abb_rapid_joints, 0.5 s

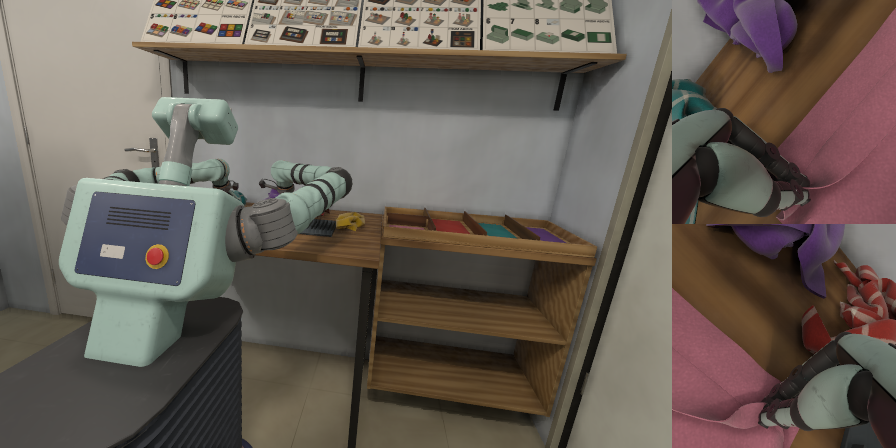R joints 120 53 -83 84 108 -91 88, 679 -106 818, -22 0 -98, 98 -3 -22, 0, tips 13 35 106, 18 42 105, 5 42 106. L joints 106 55 -62 98 99 -104 97, 649 101 818, -12 0 -99, -99 3 12, 0, tips 13 -33 105, 19 -38 104, 2 -38 105. Torso joints 54. Base. Camera -534 -474 1158, 95 13 -27, 15 -99 6
T_ROB_R: MoveAbsJ [120.4,53.5,-82.5,84.2,108.3,-90.8,88.0], vmax, fine, tool0;
T_ROB_R: g_MoveTo 0.0;
T_ROB_R: Set_thumb [13.1,34.8,105.8];
T_ROB_R: Set_index [17.8,41.7,105.4];
T_ROB_R: Set_middle [4.9,42.4,106.1];
T_ROB_L: MoveAbsJ [105.9,54.7,-61.8,97.8,98.7,-104.2,96.7], vmax, fine, tool0;
T_ROB_L: g_MoveTo 0.0;
T_ROB_L: Set_thumb [13.1,-33.4,105.2];
T_ROB_L: Set_index [18.7,-37.7,104.0];
T_ROB_L: Set_middle [2.4,-37.7,105.1];
Set_torso [53.5];
Set_base [0.0,0.0,0.0];

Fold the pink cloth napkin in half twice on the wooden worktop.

T_ROB_R: MoveAbsJ [121.2,50.8,-81.7,74.5,118.5,-96.9,80.9], vmax, fine, tool0;
T_ROB_R: Set_thumb [15.2,57.0,97.1];
T_ROB_R: Set_index [16.5,29.0,99.1];
T_ROB_R: Set_middle [4.4,34.4,101.8];
T_ROB_L: MoveAbsJ [110.5,50.4,-63.2,83.7,112.4,-110.3,92.5], vmax, fine, tool0;
T_ROB_L: g_MoveTo 0.4;
T_ROB_L: Set_thumb [15.0,-52.0,97.9];
T_ROB_L: Set_index [16.0,-28.6,100.0];
T_ROB_L: Set_middle [4.6,-32.4,102.3];
